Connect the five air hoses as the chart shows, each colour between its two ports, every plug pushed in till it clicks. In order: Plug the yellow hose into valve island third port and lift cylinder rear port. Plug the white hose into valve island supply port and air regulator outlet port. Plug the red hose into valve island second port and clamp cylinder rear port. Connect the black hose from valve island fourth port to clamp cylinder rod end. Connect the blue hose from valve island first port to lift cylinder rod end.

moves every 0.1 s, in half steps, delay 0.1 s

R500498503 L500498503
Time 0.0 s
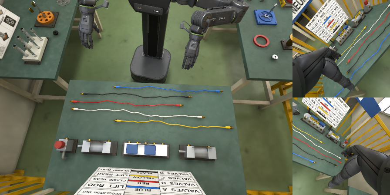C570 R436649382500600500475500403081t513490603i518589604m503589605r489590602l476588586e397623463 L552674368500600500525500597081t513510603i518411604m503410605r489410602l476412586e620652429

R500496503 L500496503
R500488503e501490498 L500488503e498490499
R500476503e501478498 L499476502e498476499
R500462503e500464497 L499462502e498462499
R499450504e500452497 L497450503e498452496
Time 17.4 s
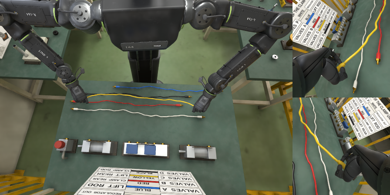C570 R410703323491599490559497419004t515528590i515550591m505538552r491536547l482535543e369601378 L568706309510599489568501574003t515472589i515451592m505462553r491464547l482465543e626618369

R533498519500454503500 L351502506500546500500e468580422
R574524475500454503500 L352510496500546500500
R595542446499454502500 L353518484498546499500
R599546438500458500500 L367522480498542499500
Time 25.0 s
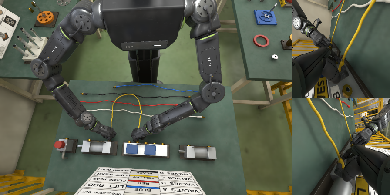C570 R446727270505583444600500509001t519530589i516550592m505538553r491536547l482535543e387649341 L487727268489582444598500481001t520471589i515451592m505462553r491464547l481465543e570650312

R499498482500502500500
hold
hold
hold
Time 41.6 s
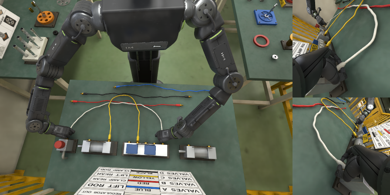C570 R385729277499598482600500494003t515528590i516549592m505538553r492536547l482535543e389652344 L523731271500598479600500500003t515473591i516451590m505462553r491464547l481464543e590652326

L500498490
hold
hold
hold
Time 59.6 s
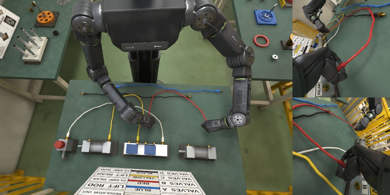C570 R503724289498599483600501494003t514528590i515550592m505538553r492536547l482535543e433680353 L588724284499599483600500495003t515472590i515451591m505462553r492464547l482466543e609652355

hold
hold
hold
hold
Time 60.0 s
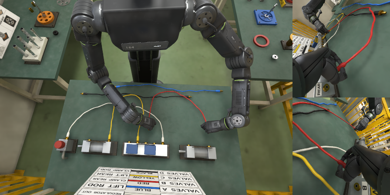C570 R503725289499599483600500494003t514528590i515550592m505538553r492536547l482535543e434680352 L588724284499599483600500495003t515472590i515451591m505462553r492464547l482466543e609652355

hold
R496498502 L497496503
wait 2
L497498503
hold
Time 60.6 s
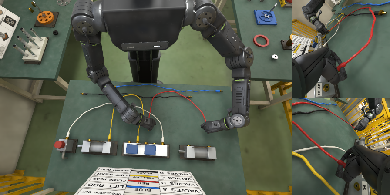C570 R503725289499599483600500494003t514528590i515550592m505538553r492536547l482535543e434680352 L588724284499599483600500495003t515472590i515451591m505462553r492464547l482466543e609652355

hold
R489506481504500498500 L499506482499500502500
R483512461507498498500i502492496 L500516459497500500500
R480518442510498498500 L502522440
R479518437511498499500e504482434 L502522434497500500500
R482516442e499480435 L499518440
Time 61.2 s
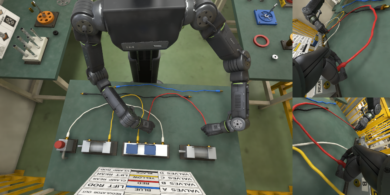C570 R501727282500599487600499495003t514528590i516550592m505538553r492536547l482535543e434678345 L588727278499598482600500495003t515472590i515451591m505462553r492464547l482466543e603655347

R486510453506500499500e498480445 L497512449
R490504464 L496506461
R493502474 L497502469
R497500482 L498500480
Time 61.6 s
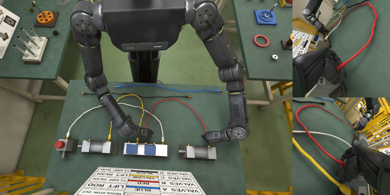C570 R499729275500600490600499495003t514528590i516550592m505538553r492536547l482535543e434676338 L588729270498598482600501495003t515472590i515451591m505462553r492464547l482466543e598655339

R497498487 L497498487497500497500
R499498492493500502500 L496498492493500499500
R498496493486500502500 L498498493490500500500
hold
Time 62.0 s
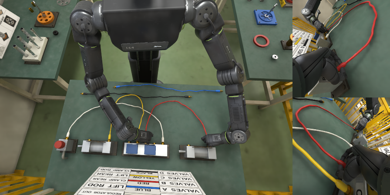C570 R499729272500599490600500495003t514528590i516550592m505538553r492536547l482535543e435675336 L588730267499598481600500495003t515473590i515451591m505462553r492464547l482466543e596655336

Rt502507497
L497496497
R498500499
hold
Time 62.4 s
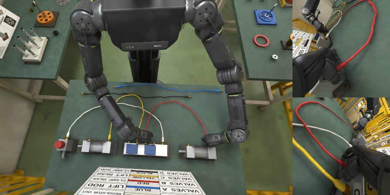C570 R499729272499599484600500495003t515528590i516550592m505538553r492536547l482535543e434676337 L588730266499597477600500495003t516472590i515451591m505462553r492464547l482466543e596655337

hold
L498496506
L499496514
L500496516503500500500
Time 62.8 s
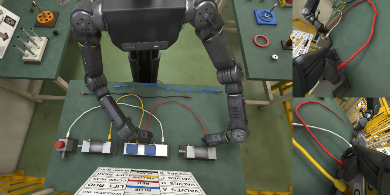C570 R499729271499599484600500495003t515528590i516550592m505538553r492536547l482535543e434676337 L588730266499597477600500495003t516472590i515451591m505462553r492464547l482466543e597656337

L501496511508500499500
L500496503
L498496496
L498498493
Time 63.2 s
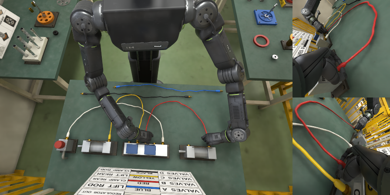C570 R499729271499599484600500495003t515528590i516550592m505538553r492536547l482535543e434676337 L588729268499598480600500495003t515472590i515451591m505462553r492464547l482466543e597655338

L499498492
L498496493493500499500
L498496493484500500500
hold
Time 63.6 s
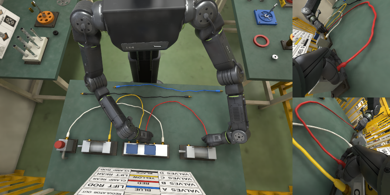C570 R499729271499599484600500495003t515528590i516550592m505538553r492536547l482535543e434676337 L588729266499598479600500495003t515472590i515451592m505462553r492464547l482466543e597655337

hold
hold
hold
L500496497
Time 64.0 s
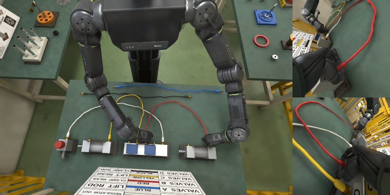C570 R499729271499599484600500495003t515528590i516550592m505538553r492536547l482535543e434676337 L588729266499597474600500495003t516472590i515451592m505462553r492464547l482466543e597656338

hold
Rt501507498i500492495 L500494497
L498490496
L497488495
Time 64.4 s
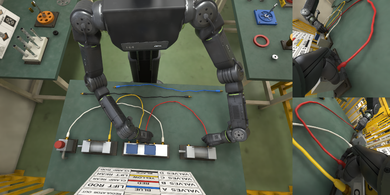C570 R499729271499599484600500495003t515528590i516549592m505538553r492536547l482535543e434676337 L589729266499597474600500495003t516472590i515451592m505462553r492464547l482466543e597656338

L495486493
hold
hold
hold
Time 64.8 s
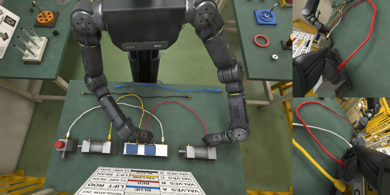C570 R499729271499599484600500495004t515528591i515549591m505538553r492536547l482535543e434676337 L588728266499597474600500495003t516472590i515451592m505462553r492464547l482466543e598655338

hold
R498498499487500500500t503514492i503488492 L497494497489498501500t501486493i503514492m500500501r500500501
R497496497477500500500t504521486i505481486m500500501r500500501l500500501 L498494499480500502500t502478486i505520485
R498494496469498500500t504523484i505480484 L498496499473502501500t502477485i505522483
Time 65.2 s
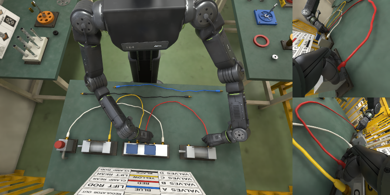C570 R499729271499599483600500495003t515528590i515549591m505538553r492536547l482535543e434676337 L588728265498596473600500495003t516472590i515451592m505462553r492465547l482466543e598656339

R497492495463494501500t503523485i505479484m500500499r499500500l501500500 L498496496470506502500t502477484m500500499r499499500
R498492493460492501500t503522487m500500499l500500499 L499496494468508502500i506523482l500499500
R496492492459490500500i505478484r500501499 L499496492465510502500r500499499
R498492490457488499500i505478483 L499496489462512503500t501478485
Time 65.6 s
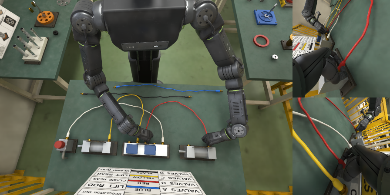C570 R499728270499593462600500498001t515530589i516549591m505538553r491536548l482535543e431677343 L588728265496590457600500491002t517471589i515450592m505462553r491464548l482465543e599658345

R497494487457488499500 L498496486461512504500
R497494485466488498500 L498496483468510505500
R497496482476490498500 L499496479478510502500
R495496481488492498500 L499496476489508501500
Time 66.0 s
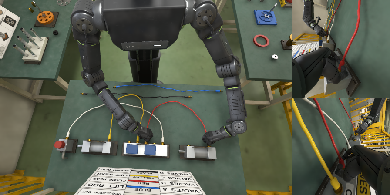C570 R499727269503583444600500505001t517530589i516550592m505538553r492536547l481535543e428677345 L588727264490580441599500485001t519470589i515450592m505463553r492463547l482465543e598660347

R493496477498494499500 L500496474500506500500
R494496475503496500500 L500496474506504499500
R494496475506498499500 L499496473507502498500
hold
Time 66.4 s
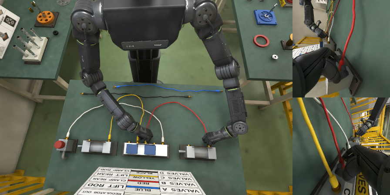C570 R499727267505582443600500509001t518531589i516550592m505538553r492536547l481535543e428676343 L588727262488580441598501481000t520469588i515450592m505463553r492463547l482465543e596659343

R494494482503500500500
hold
hold
L499498482
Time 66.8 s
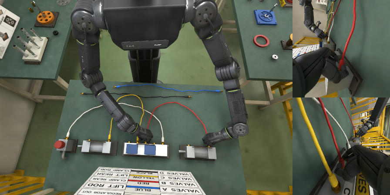C570 R499727267505583445600500509000t518531589i516550592m505538553r492536547l481535543e428676342 L588727262488581442598500480000t520469588i515450592m505463553r492463547l482465543e596659342

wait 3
R497498495t499511494i502486492 L498498490t498489494i503514492
R497498503t500499500i500499500 L498498499500500500500t500501500i500501500
R498500506500500500500i499500500 L497498500i500499500
Rt499499500i499501500 L497498500t500502500i500499500
